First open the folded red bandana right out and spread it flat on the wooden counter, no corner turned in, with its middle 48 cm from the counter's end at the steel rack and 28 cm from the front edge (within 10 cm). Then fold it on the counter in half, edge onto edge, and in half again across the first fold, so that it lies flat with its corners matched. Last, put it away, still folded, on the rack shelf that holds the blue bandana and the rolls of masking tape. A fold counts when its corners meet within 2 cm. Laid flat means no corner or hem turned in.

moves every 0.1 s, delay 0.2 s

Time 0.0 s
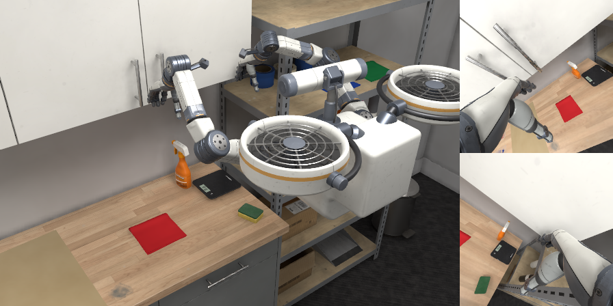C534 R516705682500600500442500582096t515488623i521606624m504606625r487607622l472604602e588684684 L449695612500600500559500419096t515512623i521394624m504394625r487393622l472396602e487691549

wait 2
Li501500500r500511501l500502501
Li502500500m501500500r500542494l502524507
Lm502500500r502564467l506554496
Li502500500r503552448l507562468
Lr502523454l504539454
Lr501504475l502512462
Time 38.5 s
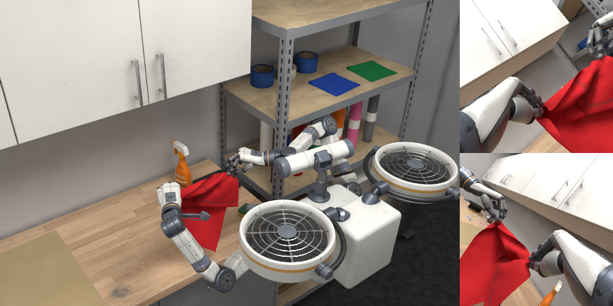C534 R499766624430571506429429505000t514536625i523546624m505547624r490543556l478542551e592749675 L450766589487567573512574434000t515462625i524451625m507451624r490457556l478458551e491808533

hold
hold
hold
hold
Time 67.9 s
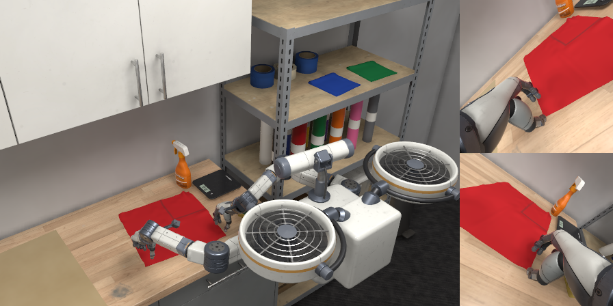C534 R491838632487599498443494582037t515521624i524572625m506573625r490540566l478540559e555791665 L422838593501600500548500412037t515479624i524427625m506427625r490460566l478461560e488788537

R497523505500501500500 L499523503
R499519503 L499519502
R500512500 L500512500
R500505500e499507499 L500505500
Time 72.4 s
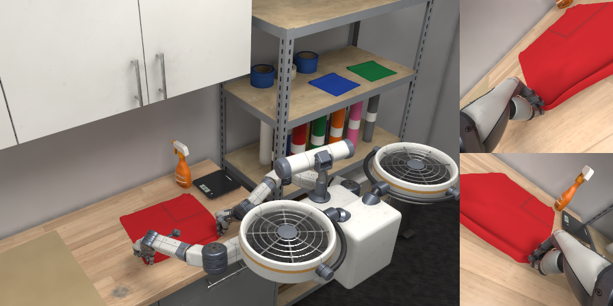C534 R490850634487599498444494582000t514542624i523546624m505548624r490540565l479540558e554798666 L422850594500600500549500413000t515463626i525450626m507451627r490460565l478461560e487791538

R499502500i497485493r500500497l500500498 L500503500r500500497l501500497
Rt505528486l500500498 Li494515493r500500497
R500503500r500500497l500501498 Ll501499498
Rr500500497l500501498 Lr500500497l500500498
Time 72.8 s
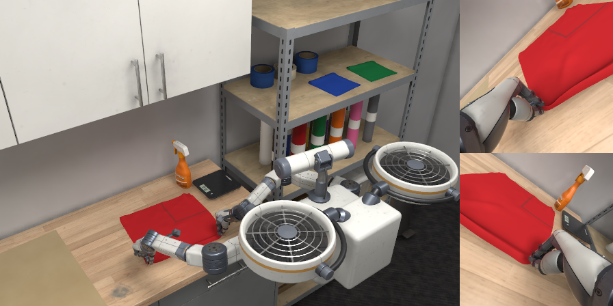C534 R490850634487599498444494582000t514543624i523545624m505547624r490540561l479540555e554798666 L422850594500600500549500413000t515462626i525452625m506452626r490460562l479461556e487790538

Ri495488494l500501498 L499504500l500500498
Rr500501497l500501498 Lr500499497l500500498
Rl500501498 Li493513494l500499498
Lr500499498l500499498
Rr499501499 Lr500499498
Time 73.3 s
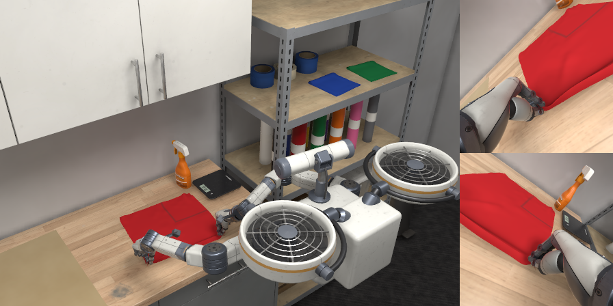C534 R490850634486599498444494582000t514544623i524545624m505547624r490541557l478541551e554798666 L421850594500600501549500413000t515462626i525452625m507452626r490459558l479460553e487791538

Ll500499499
Rr499502499 Li494514493r500499499
Lr499498499l500499499
R500502500 L500503500
R500498499 L501499499
R501492498 L501493498
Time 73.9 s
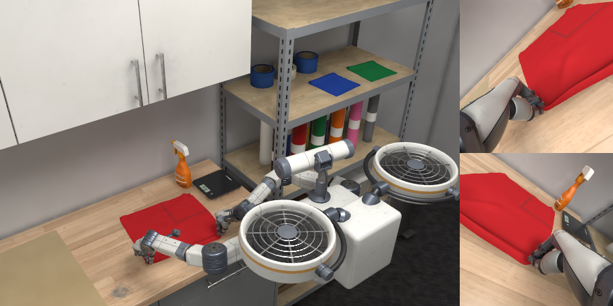C534 R490850634486599498444494582000t514544623i524545624m505547624r490543556l478542551e554798666 L421850594500600500549500413000t514462626i525452625m507452626r490457556l478458551e487791538

R501483497 L501484498
R502477497 L501477497
R502480498 L502480497
R500486499 L501487498
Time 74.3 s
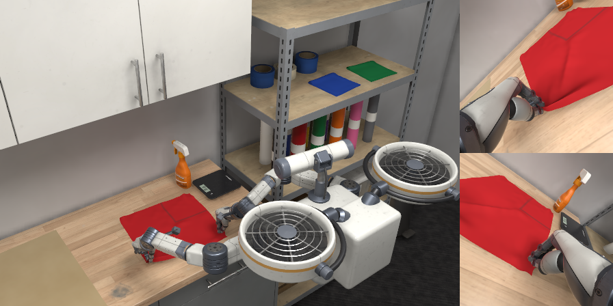C534 R490844633487599498444494582000t514544623i524545624m505548624r490543556l478542551e554796666 L422844593500600500549500413000t514461626i524452625m507452626r490457556l478458551e488789537

R500493499 L500493499
Rt502511496i498499499m501497498r500500501l501500501
Rr500499502l501499502
Rt502509497r500500501l500500501
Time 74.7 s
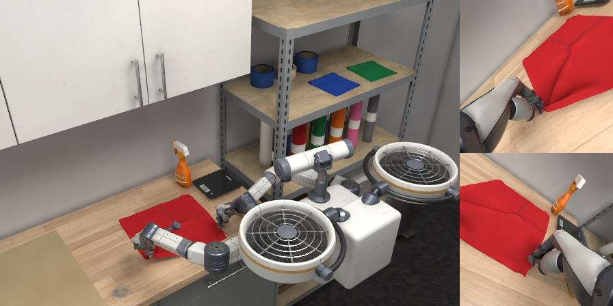C534 R491840633487599498444494582000t514544623i524546624m505548624r490543556l478542551e554794665 L422840593500600500548500413000t514461626i524452625m507452626r490457556l478458551e488788537

Rt503513494i499495497m499495497r500501498l500501498
Rt502506497i500498499m499498499l500501498
Rt501501499i501500500m499500500
Rr500499501l501499501
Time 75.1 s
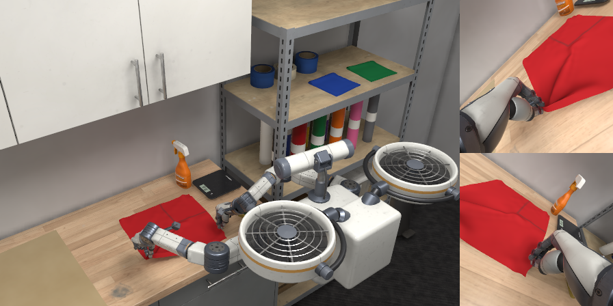C534 R491840632487599498444494582000t515544623i524549625m505550625r490543556l478542551e554794665 L422840593500600500549500413000t514461626i524452625m507452626r490457556l478458551e488788537

R499501500500498499500t501499500i500502501m500502501l501499502
R498502499501496497500t501491500i500510501m500510501r500498506l501499503
R498504499501493495500t501483501i500517501m500519502r500499504l501498506
R497505498502489493500t500482501i500517500m501516500r500499508l500499504
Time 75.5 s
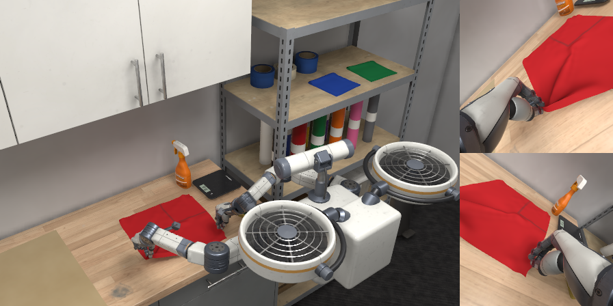C534 R490840632489599498441495581000t515541623i525552626m505553625r490542558l479541552e554794665 L422840593501600500549500413000t514461626i524452625m507452626r490457556l478458551e488788537

R497507498502489493500i500512500m501511500
R497509497501490494500r500499505l500500502
R498510498501494496500t500499500i499502500r500500502e499499498
R499510499e499500498
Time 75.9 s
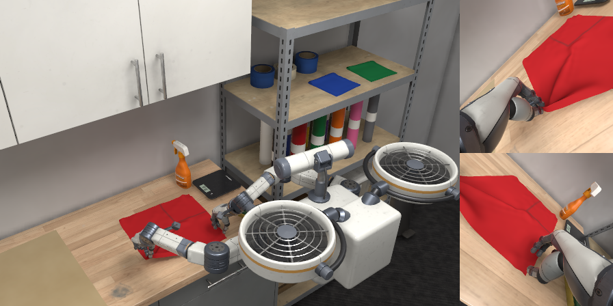C534 R489843631499600500429499571031t515524624i525569626m506569626r490540565l478540557e554794664 L422840593501600500548500413000t514461626i524452625m507452626r490457556l478458551e488788537

R500509500i499500499m500500499l500500502
R500509500
R500508500
R500507500l501499501
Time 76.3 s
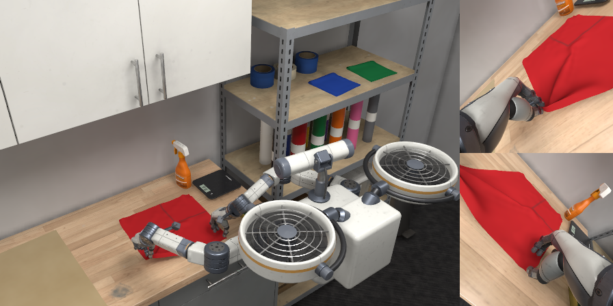C534 R489848631500600500428500569031t515524624i524569625m506570625r490540566l478540559e553795664 L422840593501600500548500413000t514461626i524452625m507452626r490457556l478458551e488788537

hold
R500501500
hold
hold
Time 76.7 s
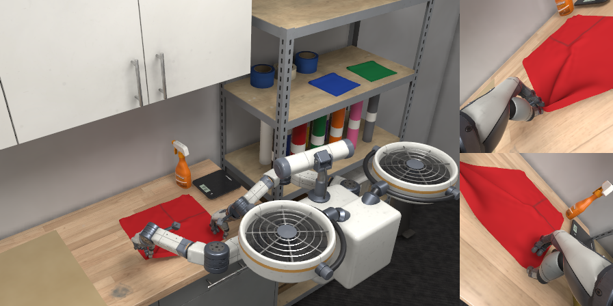C534 R489849631500600500428500569031t515524624i524570625m506570625r490540566l479539560e553796664 L422840593501600500548500413000t514461626i524452625m507452626r490457556l478458551e488788537

Rt500498500i500503500m500503500
R500501500
R500502500
R500503500
R500504500
R500504500
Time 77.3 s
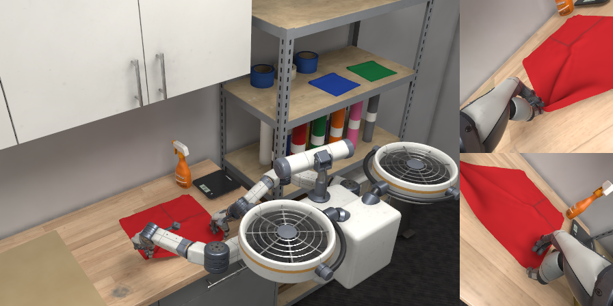C534 R489850631500600500428500569036t515522624i524572625m506573625r490540566l479539560e553797664 L422840593501600500549500413000t514461626i524452625m506452626r490457556l478458551e488788537

Rt500499500
hold
hold
R500503500i500500501m500500501
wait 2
R501503500i501501500
Rm501501500
hold
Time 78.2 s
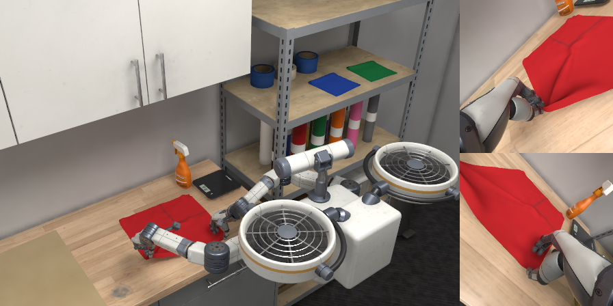C534 R489850631500600500428499570036t515521624i523571626m506572625r490540566l479539560e553797664 L422840593500600500548500413000t514461626i524452625m506452626r490457556l478458551e488788537

Rt500505500i500495500m500495500
hold
hold
Rt500505500i500495500m500495500
Rt500505500i500495500m500495500
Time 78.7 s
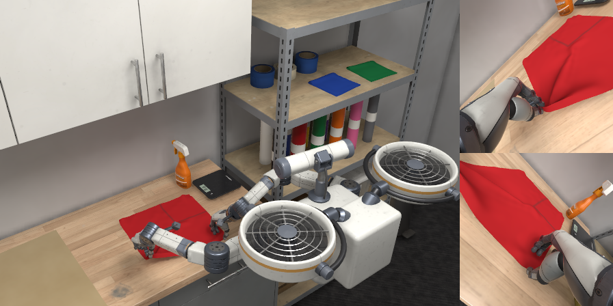C534 R489850631500600500428500569030t515523624i524568625m506568625r490540566l479539560e553797664 L422840593500600500549500413000t514461626i524452625m506452626r490457556l478458551e488788537

Rt500506500i500495500m500495500
Rt500507500i500495500m500495500
R500503501500500500500t500507499i500495500m500495500
Rt500508499i500495500m500495500
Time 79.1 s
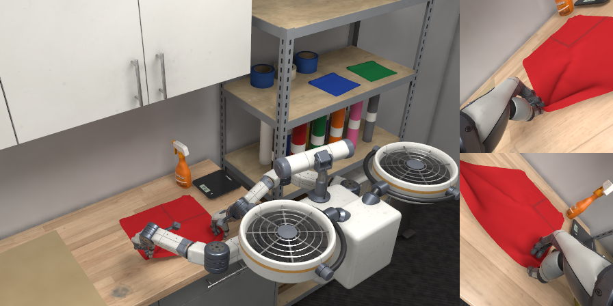C534 R489850631500600500428500569023t515524625i524562625m506563625r490540566l479539560e553797664 L422840593500600500549500413000t514461626i524452625m506452626r490457556l478458551e488788537

Rt500509499i500494500m500495500
Ri500494500m500495500
Rt500505500i500494500m500495500
Rt500504500i500494500m500495500
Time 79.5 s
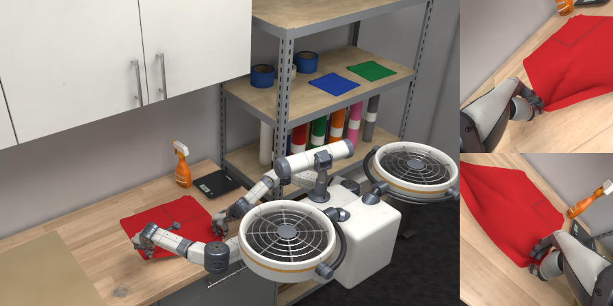C534 R489850631500600500428500569009t515533624i524556626m506556625r490540566l479539560e554797664 L422840593501600500549500413000t514461626i524452625m506452626r490457556l478458551e488788537

Rt500505500i500494499m500495500
Rt500507500i499494499m500494500
Rm500495500
Rt501511497i498494498m499495498r500500499l500500499
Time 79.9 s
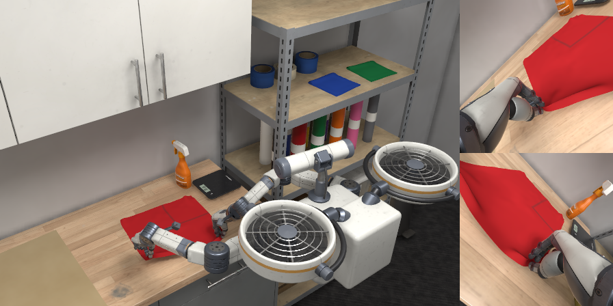C534 R489850631500600500428500569002t515534625i525551626m507552626r490540566l479539560e554797664 L422840593500600500549500413000t514461626i524452625m506452626r490457556l478458551e488788537

Rt502524491i496490496m498489494r500500497l500500498
Rt504535484i495485493m498484490l500500497
Rt504535484i495484493m499484491r500500497l501500497
R500503500r500500497
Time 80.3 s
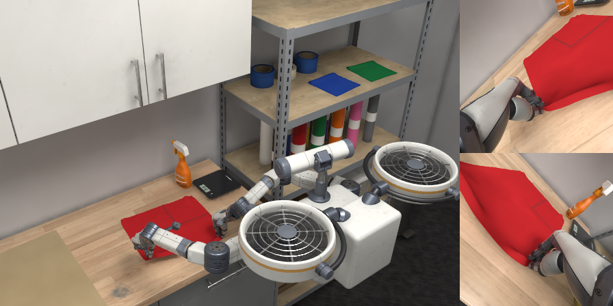C534 R489850631500600500428500569000t514536625i523549625m504549626r490540565l479539559e554797664 L422840593500600500549500413000t514461626i524452625m506452626r490457556l478458551e488788537

Rr500500497l501501497
Rr500500497
Ri496484492r500500497l500500498
Rr500501497l500500498
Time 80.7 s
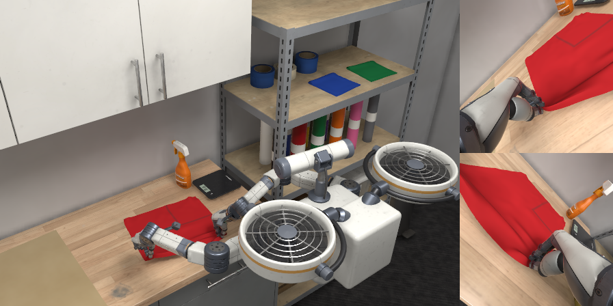C534 R489850631500600500428500569000t514536625i522548625m506548626r490540561l479539555e553797664 L422840593500600500548500413000t514461626i524452625m506452626r490457556l478458551e488788537

Rl500500498
Rr500501498l500501498
hold
R501499500r499501498l500501499 L501499500
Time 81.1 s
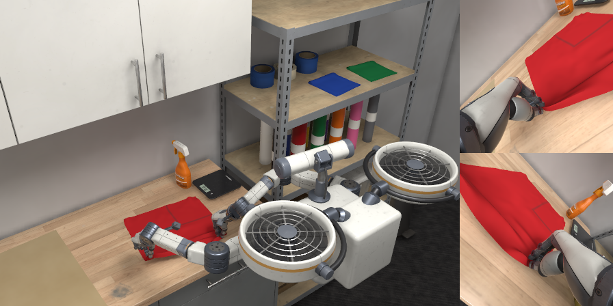C534 R489850631500600500428500569000t515536625i524549625m506549626r490541558l479540552e553797664 L422840593500600500549500413000t514461626i524452625m506452626r490457556l478458551e488788537

R502493500l500501499 L502498499
R503484500i495484493r499501499 L504495497
R504476499r500501499 L506492496
R505471499l500501500e503481502 L507488496
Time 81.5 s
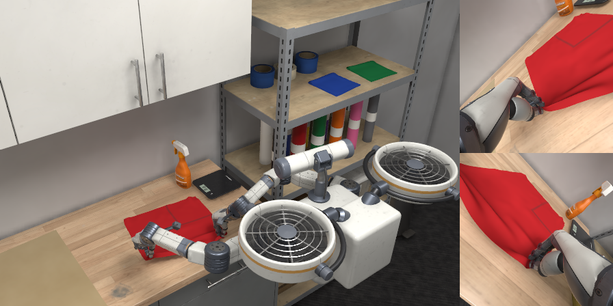C534 R490846631500600500428500569000t515537625i523548625m506549626r490542556l478541551e554795665 L423839592500600500548500413000t514461626i524452625m506452626r490457556l478458551e489787536

R507471499e505470501 L509485497
R509471500i496485493r500501500e507464500 L511481498
R511471499e510464500 L512478498
R510475499e510468499 L510479498e507496494
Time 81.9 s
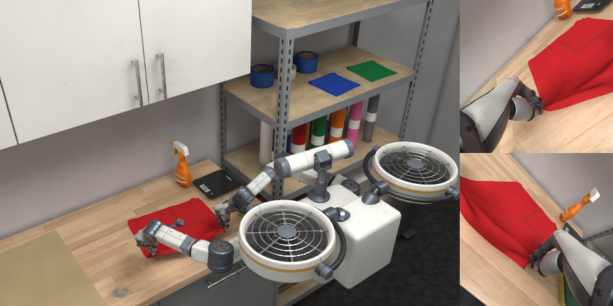C534 R493834631500600500428500569000t514537625i523548625m506548626r490543556l478542551e556784665 L427833591500600500548500413000t514461626i524452625m506452626r490457556l478458551e493783533

R508481500e509474498 L508484499e505501495
R505488500e507482498 L505490499e503501497
hold
hold
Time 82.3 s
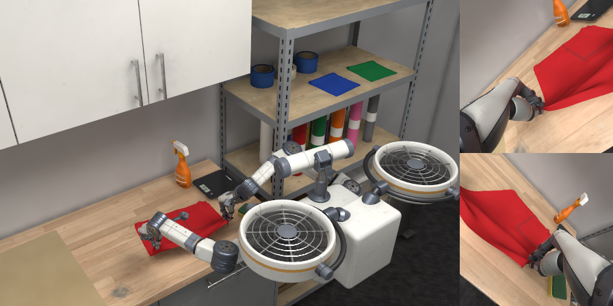C534 R496825631500600500428500569000t514537625i524547625m506548626r490543556l478542551e560772664 L430825590500600500549500413000t514461626i524452625m506452626r490457556l478458551e495782531

hold
R500500500
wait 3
L501500500
hold
L500500500
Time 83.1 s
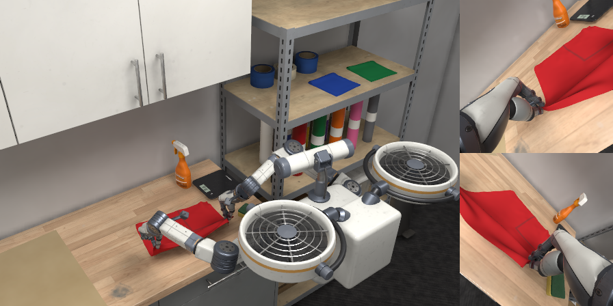C534 R496825631500600500428500569000t514537625i524547625m506548626r490543556l478542551e560772664 L431825590501600500549500413000t514461626i524452625m506452626r490457556l478458551e495782531

hold
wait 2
R499499507501501500500 L498498508501500501500
R497497514502503501500 L496495516502500501500
R495495522503506503500 L493492525503500502500
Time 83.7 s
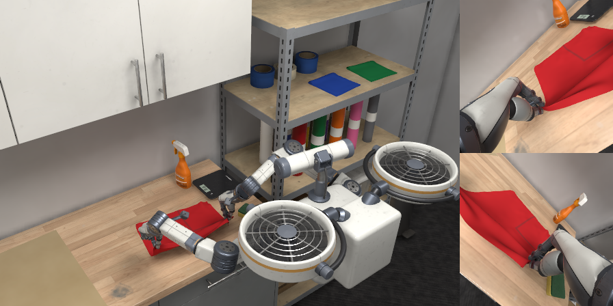C534 R496825632500600501428500570000t514537625i524547625m506548626r490543556l478542551e560772665 L430825592500600501549501413000t514461626i524452625m506452626r490457556l478458551e495783532

R493493528503507504500 L490491532504500502500
R490494532502505502500 L488492535503500502500
R487496533502503501500 L486494535502500502500
R485501532502503502500 L484501533502499502500
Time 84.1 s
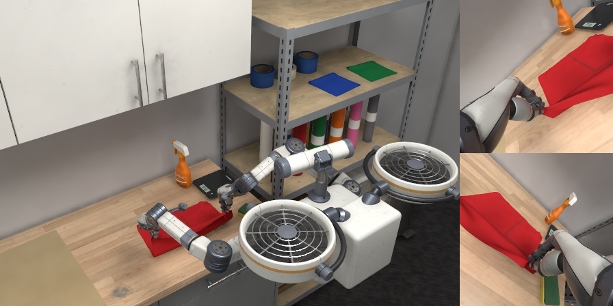C534 R493822643496600504434494575000t514537625i524547625m506548626r490543556l478542551e562772668 L426821605498600506548506413000t514461626i524452625m506452626r490457556l478458551e487789538

R484508530503503502500 L483509531503499502500
R484515529504504503500e495521507 L484516530506499503500
R486521526505505504500e493530507 L485521527507499505500
R487523523505505504500e493532505 L486524524507499505500
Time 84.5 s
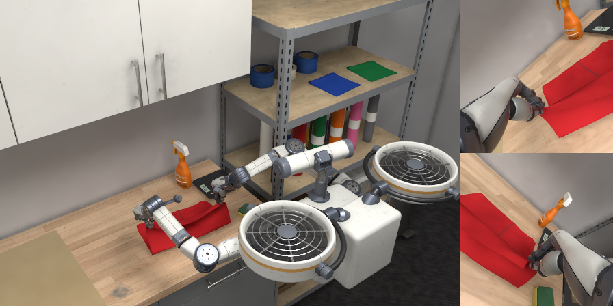C534 R486826657494599509438489578000t514537625i524547625m506548626r490543556l478542551e562777671 L419825619495599511549512414000t514461626i524452625m506452626r490457556l478458551e478803550

R487523523505506504500e493531502 L487525525508499505500
R487524523506506504500e495532501 L487526525509498505500
R488524522506506504500e496532499 L487526524509498505500
R489524521504504503500 L487524522
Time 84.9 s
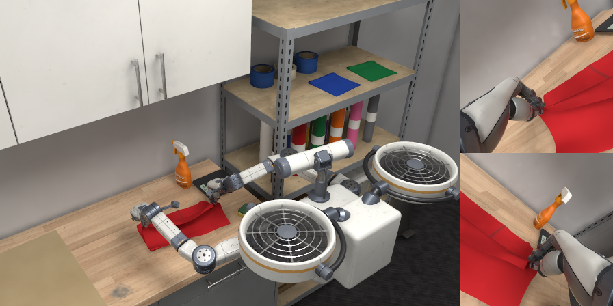C534 R480836668489598517446480582000t514537625i524547624m506548626r490543556l478542551e559791672 L413836630488597522550525417000t514461626i524452625m506452626r490457556l478458551e477810555

R489523520e498520499 L489522520
R492518515e499517499 L493517516e497509518
R495512509e501512500 L496511510500500501500
Re499506499 L497504504
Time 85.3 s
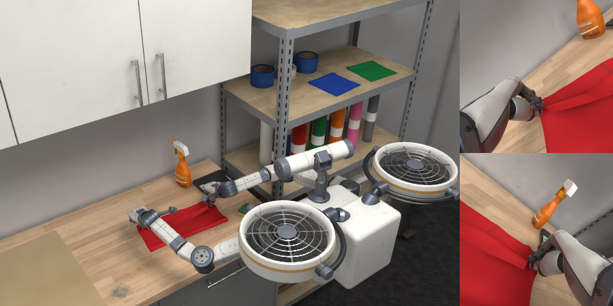C534 R476845676488597521450476583000t514537625i524547624m506547625r490543556l478542551e558801671 L408845639485595526549530418000t514461626i524452625m506452626r490457556l478458551e476817563

L499502501
R500500500
hold
hold
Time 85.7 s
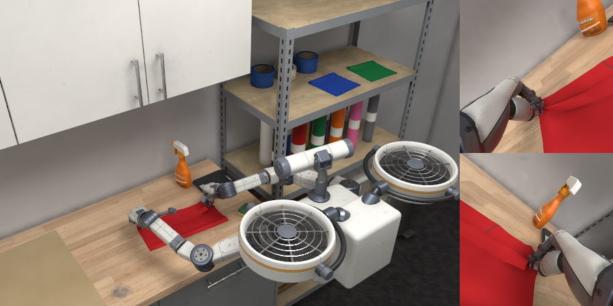C534 R475847677488597521449476583000t514537625i524547624m506547625r490543556l478542551e558802671 L408846640484595526549531419000t514461626i524452625m506452626r490457556l478458551e476817564

hold
R500500501t504530487i496489495m499489493r500500501l500499501 L499500503501499500500t504469486i495511495m498512492r500500501l500500501
R499501501t502514494i499502499m500502497r500499502l501498503 L497500506t502487494i499498499m500498497r500502504l500500503
R498501501500499500500t501494499i501515502m500512499r500499505l501498506 L497500507501499501500t501508499i501486502m500487499r500502507l501502506
R498500501500498500500t501486500i501521501m501518501r500498505l501498507 L498500507t501516499i502485500m500483500r500502508l501502507
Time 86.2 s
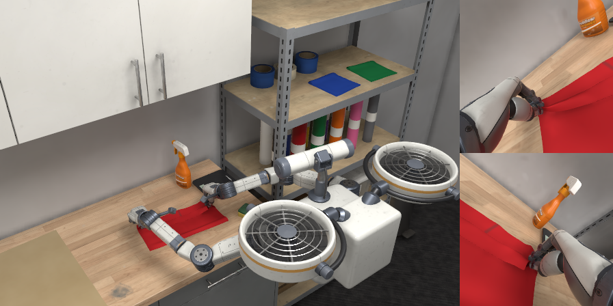C534 R475847677488597521450476583000t514537625i524548625m505549625r490543557l478541552e558802671 L407846641484595527550531419000t514461625i521450625m507451625r490457557l478458552e476817565

R498500502500496500500t501482501i500520500m500519501 L498500506501500501500t500519499i501481499m499481500
R496500503501493501500t500489500i499512499r500500502 L497499507501499501500t500512500i500488499m500487501r500501503l501501503
R491500507502491501500t500497500i499504500m500506500r500500502 L496499509502499501500t500503500i500494500m500494500r500500502
R487499510502489502500m500501500r500500502l500500501 L495499513502499501500
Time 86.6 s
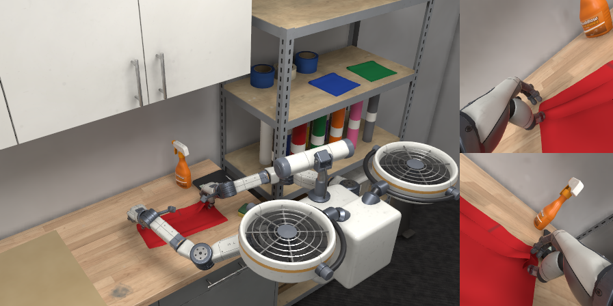C534 R474847678486597521445475579031t515523625i524570625m506569625r490541562l479539559e559802672 L406846644483594528550533420031t515477624i524431625m506431625r490459565l478461559e475818568

R483499513502488502500r500500502 L493499517502498501500r500500501
R480499515502487503500r500500502 L493499520502498502500
R479497516503486503500 L492497521503497502500
R480492517503486503500r500499501 L492493520503497502500
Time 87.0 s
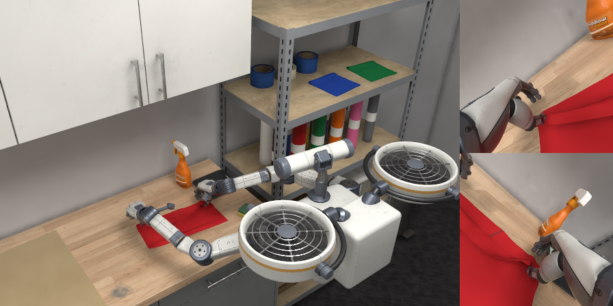C534 R466847683480596521432471568032t515523625i523570626m506570625r490541564l478539560e559803674 L403846651480593531551536422032t515476624i523430625m506430625r490460566l479461559e475819575

R484482513502490503500r500499501 L494482516503498502500
R490472508501494503500 L496473509
R500467500501497502500e504482506 L501469501e498493504
R509469495e508480510 L506472495500499500500e497490491
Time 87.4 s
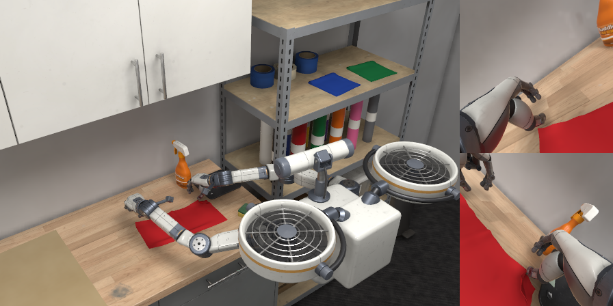C534 R459839689473594520424466556032t515524625i523570626m506570625r490540566l478539560e559801674 L400839658477591533553540425032t515476624i523430625m506430625r490460566l479461559e474817582

R517475488498503498500 L512478487498497498500
R523481482496507496500 L516483480495495497500
R528486477495510494500 L521490476493494495500
R530490476495511494500 L522493474493493494500
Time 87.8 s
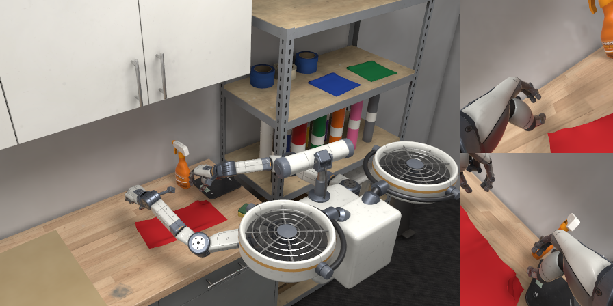C534 R466828684475595519426469559032t515524625i523570626m506570625r490540566l478539560e563794678 L405828653478593529557537426032t515476624i523430625m506430625r490460566l479461559e473813575

R525493479496509495500 L518495477495494495500
R519495485497507496500 L513496483496495496500
R510497492498504497500 L507498492
hold
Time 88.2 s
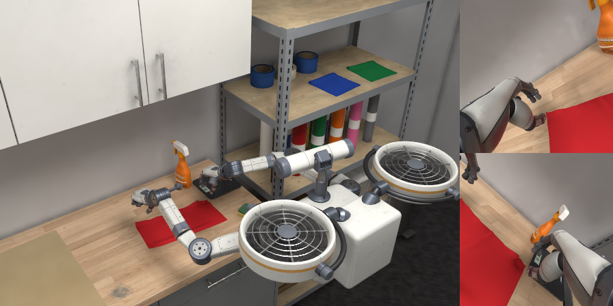C534 R477824676484597516433477570032t515524625i523570626m506570625r490540566l478539560e564790678 L413826643482596520566527430032t515476624i523430625m506430625r490460566l479461559e474810565

L500501500
hold
R499502499 Lt500504500i500496500m500496500
R493506497502501502500 L500501500500497499500
R486512494506502505500e492504490 L500502499500494499500
